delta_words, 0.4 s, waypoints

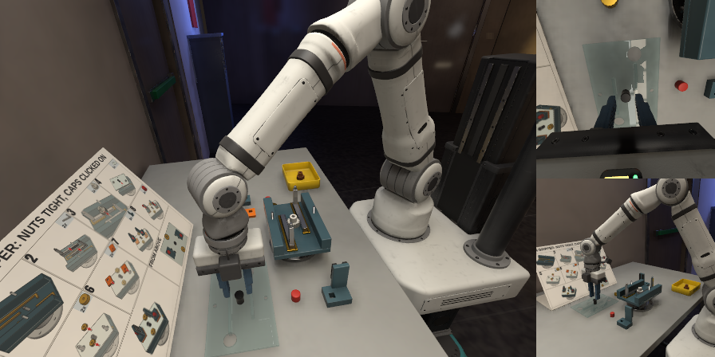R -83 412 301, 1 100 0, 99 -1 13, 31. Base. Camera 474, -3 51 86, 100 6 0

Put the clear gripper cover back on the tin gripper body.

R down 19 tipaway 0 B499500500
